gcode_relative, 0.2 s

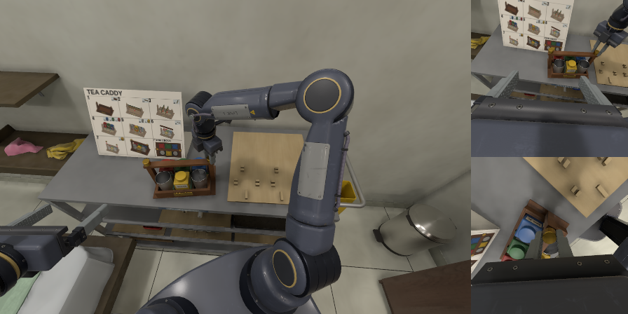R 480 -114 153, 0 0 -100, -95 -31 0, 24. L 318 214 322, 78 -33 -53, -39 -92 0, 110. Base. Camera 42 -30 690, 58 -25 -77, -39 -92 0

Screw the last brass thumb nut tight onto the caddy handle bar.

T1 G91 G1 X0.0 Y0.0 Z0.0 A0.0 B0.1 C-5.9 S0.4
